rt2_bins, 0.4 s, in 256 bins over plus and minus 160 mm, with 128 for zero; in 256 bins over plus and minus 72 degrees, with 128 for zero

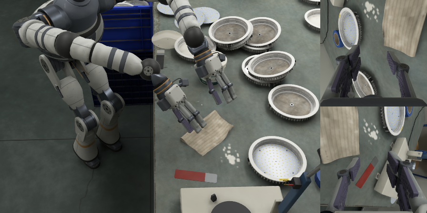R 742 -81 860, 74 10 -66, 67 -5 74, 53. L 734 88 861, 70 -9 -71, -72 -3 -70, 53. Camera 1235 -724 1761, -50 50 -71, 72 70 -2

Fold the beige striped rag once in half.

0 95 119 175 128 128 128 108 95 138 174 128 128 128 108
